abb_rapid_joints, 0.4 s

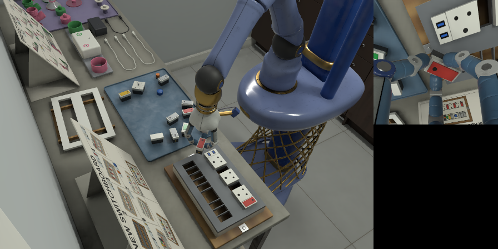R joints -10 27 11 104 -6 51 -17, 486 141 118, -1 -1 -100, 76 65 -1, 22, tips 0 -17 146, 16 10 146, -17 10 146. Torso joints 523. Base. Camera 891 677 927, -36 -57 -74, -87 49 5
MoveAbsJ [-9.5,26.6,11.1,103.8,-6.4,51.2,-17.2], vmax, fine, tool0;
g_MoveTo 21.6;
Set_thumb [0.0,-17.4,145.8];
Set_index [16.4,9.8,146.0];
Set_middle [-17.0,10.2,146.2];
Set_torso [523.3];
Set_base [0.0,0.0,0.0];

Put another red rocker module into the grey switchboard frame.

MoveAbsJ [-18.6,27.7,8.9,102.1,-4.3,51.1,4.3], vmax, fine, tool0;
g_MoveTo 7.1;
Set_thumb [0.0,-12.4,143.0];
Set_index [7.2,6.0,142.1];
Set_middle [-7.2,5.8,142.1];
